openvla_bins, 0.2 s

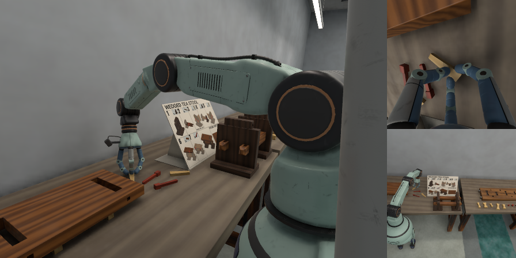R -241 164 848, 8 99 -8, -31 10 95, 15, tips 0 -12 143, 16 7 145, -16 7 146. Base. Camera 399, 4 -97 -25

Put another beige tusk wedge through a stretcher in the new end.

128 116 125 128 128 128 1 128 128 128 128 128 128 128 128 128 128 128 128
